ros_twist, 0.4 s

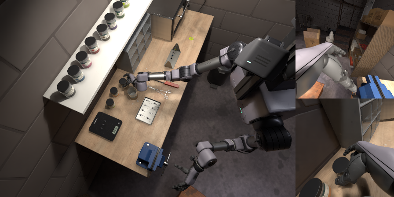R 729 -397 952, 78 -8 -63, -17 -98 -8, 53, tips 15 0 124, 25 93 126, 5 44 74, -11 40 66, -27 38 59. L 443 335 1065, 75 -14 -65, -21 -98 -3, 96, tips 15 12 123, 26 -105 124, 5 -106 125, -16 -106 122, -40 -102 103. Base. Camera 531 308 2167, 2 -40 -92, -99 10 -6

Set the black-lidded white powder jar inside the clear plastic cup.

right_twist: {linear: {x: 0.000, y: 0.000, z: 0.000}, angular: {x: 0.00, y: 0.00, z: 0.00}}
right_gripper: {position: 0.048}
right_thumb: {thumb_x: 0.000, thumb_y: 0.013, thumb_z: 0.000}
right_index: {index_x: 0.001, index_y: -0.010, index_z: 0.000}
right_middle: {middle_x: 0.000, middle_y: 0.000, middle_z: 0.000}
right_ring: {ring_x: 0.000, ring_y: 0.000, ring_z: 0.000}
right_little: {little_x: 0.000, little_y: 0.000, little_z: 0.000}
left_twist: {linear: {x: 0.000, y: 0.000, z: 0.000}, angular: {x: 0.00, y: 0.00, z: 0.00}}
left_gripper: {position: 0.096}
left_thumb: {thumb_x: 0.000, thumb_y: 0.000, thumb_z: 0.000}
left_index: {index_x: 0.000, index_y: 0.000, index_z: 0.000}
left_middle: {middle_x: 0.000, middle_y: 0.000, middle_z: 0.000}
left_ring: {ring_x: 0.000, ring_y: 0.000, ring_z: 0.000}
left_little: {little_x: 0.000, little_y: 0.000, little_z: 0.000}
cmd_vel: {linear: {x: 0.000, y: 0.000}, angular: {z: 0.000}}
